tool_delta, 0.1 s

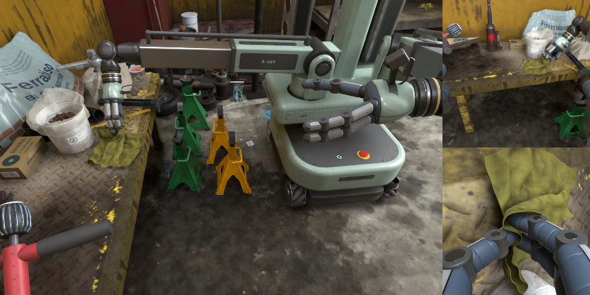R -364 532 680, 4 81 -59, 6 -59 -80, 0, tips 0 -6 146, 12 1 147, -12 4 148. L 147 265 388, -96 18 20, 20 0 98, 126, tips 0 75 145, 12 -74 147, -12 -74 147. Camera 1024, -3 68 73, 100 4 0

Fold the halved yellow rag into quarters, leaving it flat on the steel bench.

R500487506501501500501t500521488i500483491m500481490 L500500500
